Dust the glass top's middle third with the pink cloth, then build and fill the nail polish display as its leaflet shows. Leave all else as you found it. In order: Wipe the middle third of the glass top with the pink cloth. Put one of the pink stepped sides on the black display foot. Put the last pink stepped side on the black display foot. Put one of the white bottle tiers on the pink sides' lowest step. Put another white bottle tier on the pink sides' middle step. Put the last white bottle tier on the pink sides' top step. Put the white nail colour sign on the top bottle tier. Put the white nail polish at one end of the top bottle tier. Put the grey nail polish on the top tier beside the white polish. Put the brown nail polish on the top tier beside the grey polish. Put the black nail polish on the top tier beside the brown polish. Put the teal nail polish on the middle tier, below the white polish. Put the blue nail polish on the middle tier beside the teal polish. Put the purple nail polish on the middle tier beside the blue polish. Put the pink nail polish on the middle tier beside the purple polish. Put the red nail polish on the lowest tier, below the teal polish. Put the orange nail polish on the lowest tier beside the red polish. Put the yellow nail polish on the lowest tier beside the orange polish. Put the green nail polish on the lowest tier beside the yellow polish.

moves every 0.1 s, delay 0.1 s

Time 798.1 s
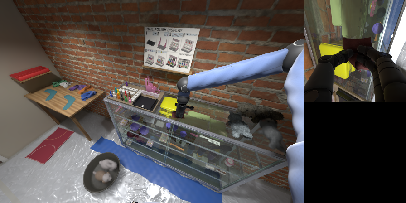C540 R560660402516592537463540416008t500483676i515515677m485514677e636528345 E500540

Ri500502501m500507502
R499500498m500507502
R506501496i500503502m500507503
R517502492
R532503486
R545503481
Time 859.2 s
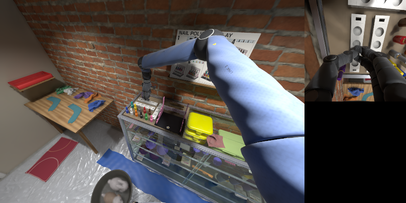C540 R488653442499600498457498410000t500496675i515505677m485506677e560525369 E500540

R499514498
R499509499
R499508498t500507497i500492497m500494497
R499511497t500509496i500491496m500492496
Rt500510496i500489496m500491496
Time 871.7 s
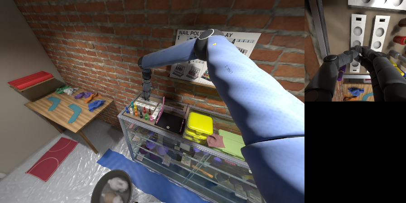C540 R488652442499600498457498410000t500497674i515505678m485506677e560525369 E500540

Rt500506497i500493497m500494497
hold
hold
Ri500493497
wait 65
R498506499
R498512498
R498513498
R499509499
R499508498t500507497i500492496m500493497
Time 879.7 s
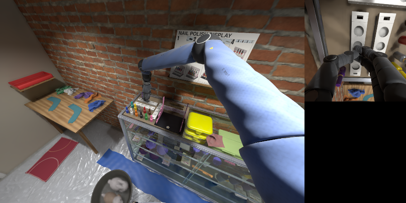C540 R488657444499600499457499410000t500499672i515506677m485506677e559528371 E500540

R498503496
R498496497
R498490497
R499485497t500506497i500492496m500493497
R499486497t500505498i500493498m500495498
Ri500493497
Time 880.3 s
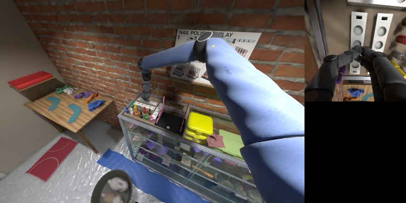C540 R488653442499600499457498410000t500497674i515505677m485506677e560525369 E500540

hold
Rt500503499i500495498m500497499
Rm500497498
Ri500496498
Rt500502499i500496498m500498498
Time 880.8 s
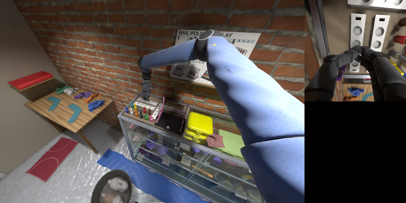C540 R488653442499600498457498410000t500497675i515505678m485506677e560525369 E500540

Rt500503499i500495498m500496499
Rt500504498i500494497m500495498
hold
Rt500502499i500496498m500497499
Rt500503498i500495497m500496498
hold
Rt500505498i500494497m500495498
Rt500508496i500491496m500492496
Rt500509496
Rt500507497i500492497m500493497
hold
Rt500506497m500494497
Rt500504498i500494497m500495498
hold
hold
Rt500505498
hold
hold
Rm500495498
hold
hold
Rt500504498
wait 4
Rt500505498
hold
hold
Rt500504498
Rm500496498
hold
Rm500495498
Rt500505498
hold
hold
Rt500504498
Ri500495497m500496498
hold
Ri500494497m500495498
Rt500506497i500493497m500494497
Ri500492497
hold
hold
Rt500505498i500493497
Rm500495498
Ri500494497
Rt500505498
Rt500504498
Rm500496498
hold
Rt500505498m500495498
hold
hold
Rt500504498
Ri500495497m500496498
hold
Rt500505498i500494497m500495498
Rt500506497i500492497m500494497
hold
Ri500493497
Rt500505498
Rm500495498
hold
Rt500504498i500494497
hold
hold
hold
Rt500505498
hold
hold
Rt500504498
hold
hold
Rt500505498
hold
hold
R500503499t500504498
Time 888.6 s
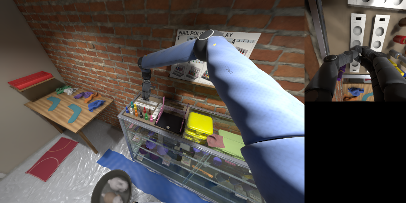C540 R488653442499600498457498410000t500497674i515505678m485506677e560525369 E500540

R500510499
R500513499e494510502
R499510499
R498507498t500505498i500493497
R498510497t500506497i500492496m500493497
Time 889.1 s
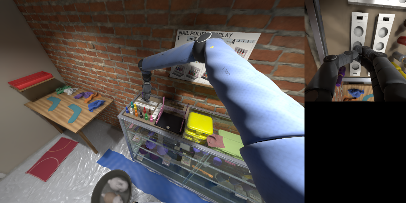C540 R488657443499600499457499410000t500498673i515506678m485506677e559527370 E500540

R498511497t500507497i500491496m500492496
Rt500508497i500490496m500491496
Rt500509496i500489495
Rm500491496
Rt500508497
R498505496
R498498496
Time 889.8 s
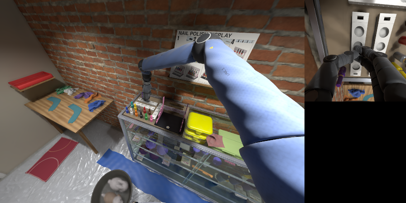C540 R488657443499600499457499410000t500498673i515505677m485506677e559528370 E500540

R498491497
R498485497t500508497i500490496
R499484497t500506497i500492496m500493497
R499491497500501500500t500505498i500493497m500494498
Rt500504498i500494497m500495498
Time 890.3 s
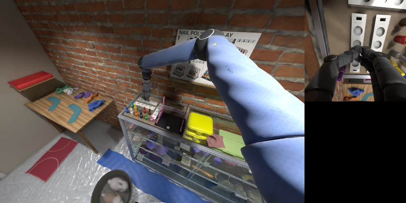C540 R488652442499600498457498410000t500497674i515505678m485506677e560524369 E500540

hold
Rt500503499m500495498
Rt500504498
hold
hold
hold
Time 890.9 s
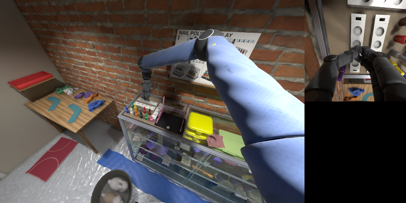C540 R488652442499600498457498410000t500497674i515505678m485506677e560525369 E500540

hold
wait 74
R499505499500499500500
R499512499
R499513498
R499510498
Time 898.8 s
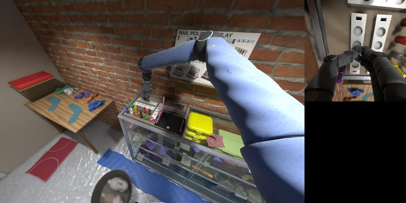C540 R488657442499600498457498410000t500498674i515505678m485506677e560528369 E500540

R499508498t500505498i500493497m500494497
R499510498t500506497i500491496m500492496
R499511498t500507497i500490496m500491496
Rt500508497i500489495m500490496
R498510497t500508497
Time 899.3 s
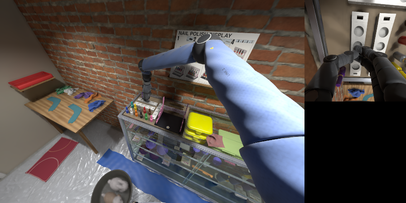C540 R488657444499600499457499410000t500499672i515506678m485506677e559529371 E500540

hold
R498509496
R498503496
R498496496
R498489497m500491496
R499484498t500505498i500492497m500494497
R499486497t500504498i500493497m500495497
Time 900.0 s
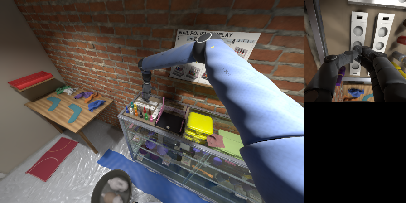C540 R488655442499600498457498410000t500498674i515505677m485506677e560526369 E500540

Ri500494497
R499498498t500504498m500495498
Rt500506497i500492496m500494497
Rm500493497
hold
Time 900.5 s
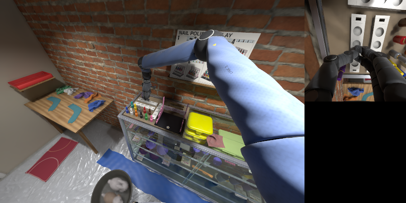C540 R488652442499600498457498410000t500498674i515505678m485506677e560525369 E500540

Rt500506497
hold
hold
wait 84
R499505498
R499512498e492509502
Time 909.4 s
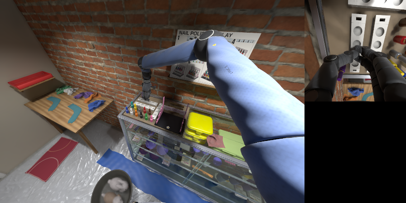C540 R488653442499600498457498410000t500498674i515505678m485506677e560526369 E500540

R499513499e491509502
R499509499e494509502
R498507498t500507497i500491496m500492497e495512503
R498510498t500508497i500490495m500491496
Rt500508497i500489495m500490496
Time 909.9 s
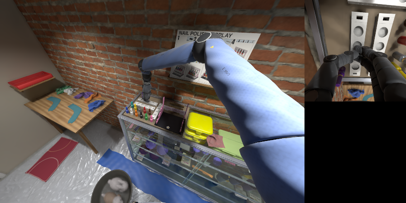C540 R488657443499600499457498410000t500499673i515505678m485506677e559528370 E500540

R498510497t500508497
Rt500507497
Rm500490496
Rt500507497
R498508497
R498502497
R498495497
R498489497t500507497i500490495m500491496
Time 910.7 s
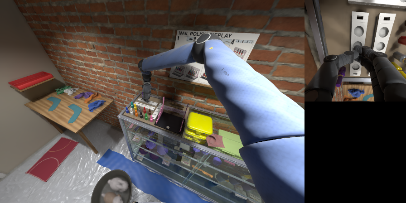C540 R488657443499600498457498410000t500499673i515505677m485506677e559528370 E500540

R499484497t500505498i500492497m500493497
R499486497i500493497m500494497
Rt500505498
R499498498500500499500t500504499i500494497m500495498
hold
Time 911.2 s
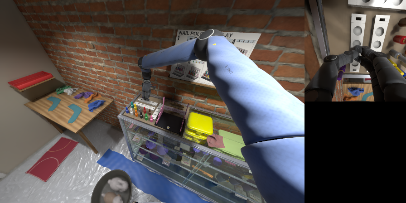C540 R488652442499600498457498410000t500498674i515505678m485506677e560525369 E500540

Rt500503499m500496498
Rt500500499i500496498m500497498
Rt500500499m500498499
Rt500503499i500494498m500496498
Rt500508496i500490495m500492496
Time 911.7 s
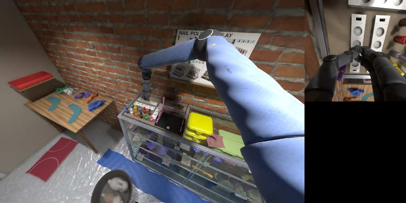C540 R488653442500600498457498410000t500497674i515505678m485506677e559525369 E500540

hold
Rt500504499i500493497m500494498
Rt500506497i500492496m500493497
hold
Rt500503499i500495498m500496498
Rt500504498i500494497m500495497
hold
Rt500504499m500495498
Rt500506497i500492496m500493497
hold
Rt500503499i500494498m500495498
Rt500504499i500493497
hold
Rt500501499i500495497m500497498
Rt500499500i500497498m500498499
Rt500500499m500497499
Rt500506497i500492496m500493497
Rt500508497i500491496m500492496
Rt500508497i500490496m500491496
Rt500507497i500492496m500493496
Rt500503499i500494497m500495498
Rm500496498
Rm500495498
Rt500503499m500495498
hold
Rt500502499i500495498m500496498
hold
hold
Rt500503499i500494497
Rm500495498
hold
hold
Rt500502499i500495498m500496498
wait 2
Rt500503499
Ri500494497m500495498
hold
Rt500502499i500495497m500496498
Ri500495498
hold
Rt500504498i500494497m500495497
Rm500495498
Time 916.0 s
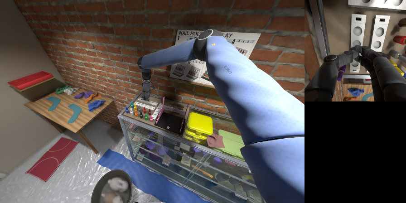C540 R488653442500600498457498410000t500497674i515505678m485506677e559525369 E500540

hold
Rt500505498i500493497m500494498
Rm500494497
Rt500504498
Rt500503499i500494498m500495498
Ri500494497m500495498
hold
Rt500502499i500495497m500496498
Ri500495498
Rt500503499
Rt500504498i500494497m500495497
Rt500503499m500496498
hold
Rt500504498i500493497m500494498
hold
Ri500494497
Rt500503499m500496498
hold
hold
Ri500495498
hold
hold
hold
Rt500502499
hold
hold
Rt500503499
hold
hold
hold
Rt500502499
hold
hold
Rt500503499
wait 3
Rt500502499
hold
hold
R499506499t500503499
R499513499
R499514498
R499509498
R498508498
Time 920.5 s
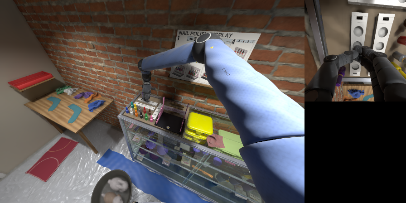C540 R488657443500600498457498410000t500498674i515506678m485507678e559528370 E500540

R498511497t500503499i500494497m500495498
R498511497t500504498i500492496m500493497
Rt500506498i500491496m500492497
R498511497t500508497i500489495m500490496
Rt500508497m500490495
R498509496
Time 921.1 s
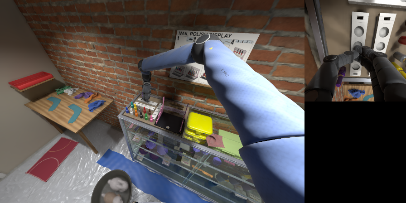C540 R488657444500600499457499410000t500499672i515505678m485506677e558529371 E500540

R498503496
R498496496
R498489497
R498484497t500507497i500491496m500492497
R499486497t500505498i500492496m500493497
hold
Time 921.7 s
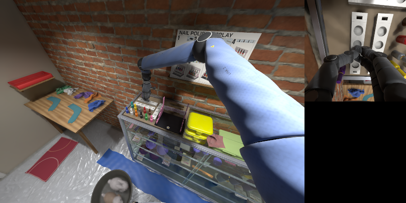C540 R488653442500600498458499409000t500498674i515505678m485506677e560525369 E500540

Rt500504498i500493497m500494497
hold
hold
hold
Rt500505498
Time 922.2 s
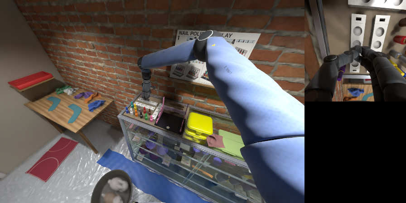C540 R488653442500600498457498410000t500498674i515505678m485506677e559526369 E500540

hold
hold
Rt500504498
Ri500493497
hold
Rt500505498
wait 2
Rt500504499
Rm500495498
Rt500503499i500494497
Rt500501500i500496498m500497499
Rt500500499
Rt500500499
Rt500501500
Rt500506497i500492496m500493496
Rt500507497
Rt500504498i500494497m500495497
Rt500506497i500492496m500493497
Rt500507497i500491496
Rm500492497
Rt500506497
Rt500505498i500493497m500494497
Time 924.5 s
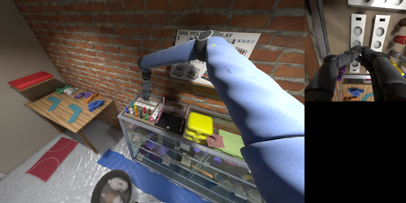C540 R488653442500600498457498410000t500497674i515506678m485507678e560526369 E500540

Rt500504498
hold
hold
Rt500505498
Ri500492496
hold
Ri500493497
hold
Rt500504498
hold
hold
hold
Rt500505498
hold
hold
hold
Rt500504499
Rm500495498
Rt500503499i500494497
Rt500501500i500496498m500497499
Rt500500499
Rt500500499
Rt500501499i500495498m500496498
Rt500506497i500492496m500493496
Rt500508497i500491496m500492496
hold
Ri500491496
Rt500504498i500493497m500495498
Rt500503499i500494497
Rm500495498
Rm500495498
Rt500503499m500496498
Ri500495498
Rt500502499
hold
Rm500496498
Rt500503499
Ri500494497
hold
Rt500502499i500495497
hold
Rt500503499
Rt500504498i500493497m500494497
Rt500505498
hold
Rt500504498
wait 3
Rt500505498
hold
hold
Rt500504498
hold
hold
R499506499e496507501
R500512499500500501500t500505498e496510502
R499513498m500494497
R499509499
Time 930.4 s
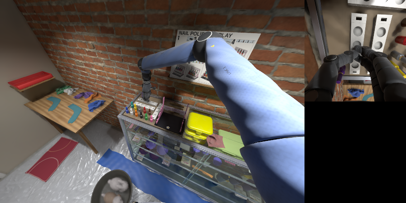C540 R488656442499600498458498409000t500498674i515505678m485506677e560527369 E500540

R498508498t500505498i500492496
R498511498t500505498i500491496m500492497
Rt500507497i500490495m500491496
Rt500508497i500489495m500490496
hold
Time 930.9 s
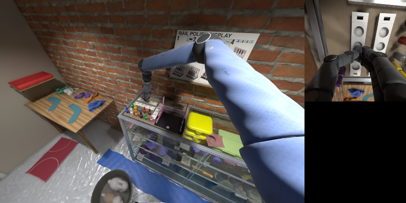C540 R488657444499600499457498410000t500500672i515506678m485507677e559528371 E500540

Rt500507497
R498509496
R498503496
R498496497
R498489497
R498484497t500506497i500491496m500492496
R499486497t500506498m500493497
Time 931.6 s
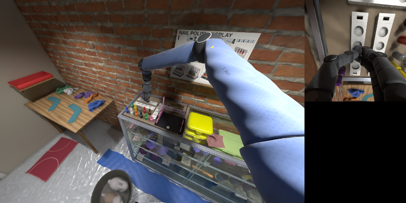C540 R488654442499600498458498409000t500498673i515505677m485506677e560525369 E500540

hold
Rt500505498i500492497
Rt500503499i500494498m500495498
Rt500501499i500495497m500496498
R499499499t500501500i500496498m500497499
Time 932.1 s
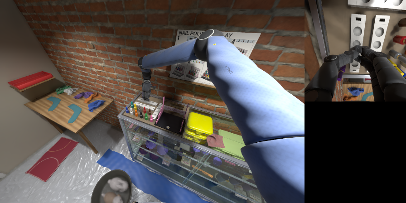C540 R488653442499600498458498409000t500498674i515506678m485506678e560525369 E500540

Rt500501500
Rt500504498i500494497m500495497
Rt500502500i500495498m500496498
hold
Rt500503499i500494497m500495498
Rt500499500i500496498m500498499
Rt500498501i500497499
Rt500501500i500496498m500497498
Rt500503499i500494497m500495498
Rt500502499i500495497m500496498
Rt500501500i500495498
Rt500502499
Ri500494497m500495498
Rt500501499i500495497m500496498
Rt500502499
Rt500504498i500494497m500495497
Rt500506497i500491496m500492496
Rt500507497
Rt500507497
Ri500491496
Rt500506497i500492496m500493497
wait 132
Rt500499500i500498498m500499499
Rt500483502i500513500m500513500
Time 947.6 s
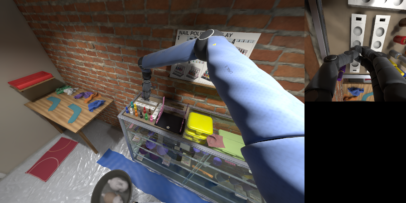C540 R488653442499600498458498409000t500498673i515506678m485506677e560525369 E500540

Rt500469503i500518500m500525501
Rt500471503i500526501
Rt500480501i500520501m500518501
hold
hold
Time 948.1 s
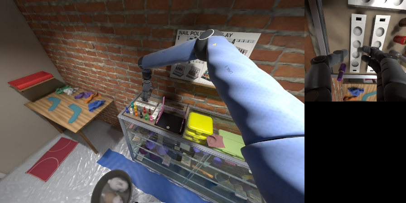C540 R488653442499600498458498409045t500465676i515533678m485533678e560525369 E500540

hold
hold
R499505498
R498511498501500499500
R498512498
R498509498
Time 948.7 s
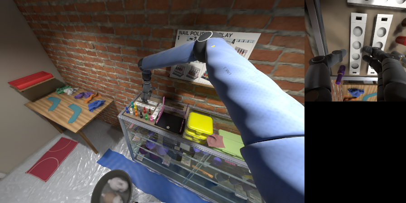C540 R488657442500600499458499409047t500465676i515534678m485534678e559527369 E500540

R499507498
R500506498
R500503499
R499501499
hold
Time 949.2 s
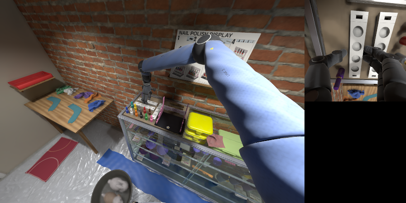C540 R488659442499600499457499409047t500465676i515534678m485534678e560529370 E500540

Rt500500501
hold
R499502498
R499503498
Rt500499500
Rt500498500
hold
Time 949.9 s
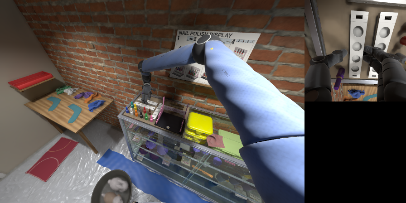C540 R488659443499600499457499410046t500465676i515534678m485534678e559529370 E500540

hold
Rt500503500i500496500m500496500
Rt500504500i500495500m500495500
hold
Rt500504500i500495500m500495500
Rt500504500i500495500m500495500
Rt500504500i500495500
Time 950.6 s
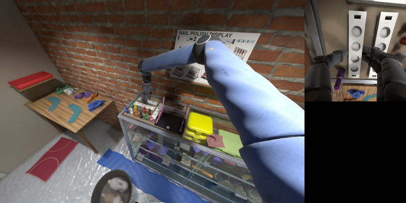C540 R488659443500600499457499410040t500467676i515530678m485530678e559529370 E500540

Rt500505500i500495500m500495500
Rt500501500i500499500m500499500
Rt500507498i500496499m500496499
Rt500513496i500491497m500492497
Rt500517495i500488497m500489497
R499501498i500489497m500489497
R498494497i500488497m500489497
R498483497
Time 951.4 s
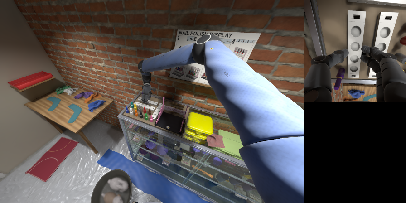C540 R488659442500600499457499409034t500470676i515527678m485527678e559529370 E500540

R499466496m500488497e501481496
R500452492e504470493
R500446482
R501447472
R502454460
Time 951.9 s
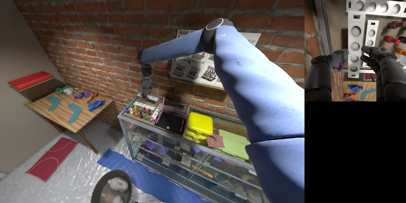C540 R489636435500600500457500409034t500470676i515526678m485527678e566513365 E500540

R503463451
R503472443e528477488
R503478440e528481488
R508484439e531484488
R515488441498499500500
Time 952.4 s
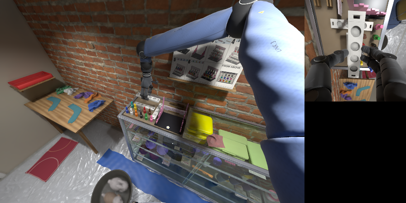C540 R491622407500600501458500409034t500470676i515526678m485526678e583499358 E500540

R525494443
R532500448
R539504451e546500485
R542506454499499500500e546501483
R542508456e546505483
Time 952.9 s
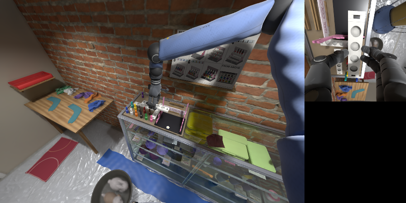C540 R509623381499600500459500409034t500470676i515526678m485526678e606497350 E500540

R541512457e545510484
R536519466e537514488
R531527475e530518492
R523533487
R515535496
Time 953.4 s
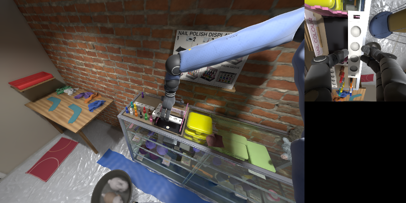C540 R528637367499600500459499409024t500475675i515522677m485522677e623504346 E500540

R507530502
R503523503t500508498i500492498m500493498
R500512502t500506499i500494499m500494499
R498494496t500495504i500502503m500502503
Rt500494505i500503504m500503504
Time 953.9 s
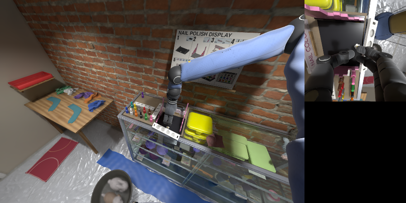C540 R530644367499600499459499409003t500487672i515512675m485513675e625511347 E500540

Rt500496504i500502503m500502503
Rt500501502i500497501m500498501
Rt500504501i500495500m500496500
Rt500504500i500495500m500495500
Rt500505500i500495500m500495500
